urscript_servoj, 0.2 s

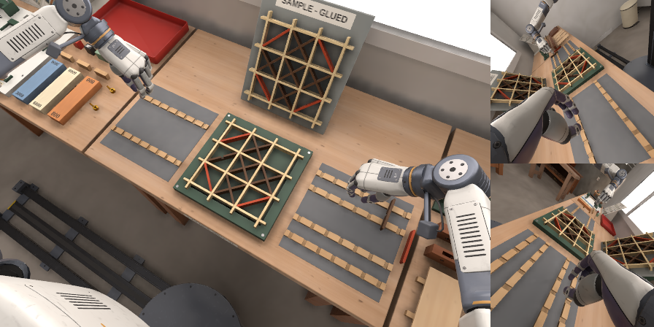R joints 94 49 -107 68 140 -71 -86, 590 -271 69, -1 8 -100, -5 100 8, 5, tips 15 32 125, 16 61 126, 7 43 74, -10 40 66, -22 39 59. L joints 91 62 -87 76 125 -84 -75, 550 349 138, 0 0 -100, -2 100 0, 17, tips 15 -31 124, 24 -62 125, 6 -62 125, -10 -40 66, -21 -39 59. Torso joints 651. Camera 262 -197 740, 36 27 -89, 52 -85 -5
servoj([1.6373, 0.8509, -1.8650, 1.1891, 2.4457, -1.2421, -1.5020]) # right
rq_move(241) # right
set_thumb([0.015, 0.032, 0.125]) # right
set_index([0.016, 0.061, 0.126]) # right
set_middle([0.007, 0.043, 0.074]) # right
set_ring([-0.010, 0.040, 0.066]) # right
set_little([-0.022, 0.039, 0.059]) # right
servoj([1.5817, 1.0750, -1.5158, 1.3275, 2.1880, -1.4610, -1.3164]) # left
rq_move(211) # left
set_thumb([0.015, -0.031, 0.124]) # left
set_index([0.024, -0.062, 0.125]) # left
set_middle([0.006, -0.062, 0.125]) # left
set_ring([-0.010, -0.040, 0.066]) # left
set_little([-0.021, -0.039, 0.059]) # left
set_torso([0.651])

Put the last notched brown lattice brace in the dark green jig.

servoj([1.6192, 0.8578, -1.8636, 1.0454, 2.4700, -1.2763, -1.5345]) # right
set_middle([0.007, 0.043, 0.073]) # right
set_little([-0.021, 0.039, 0.059]) # right
servoj([1.5811, 1.0746, -1.5162, 1.3267, 2.1879, -1.4612, -1.3170]) # left
set_index([0.024, -0.063, 0.125]) # left
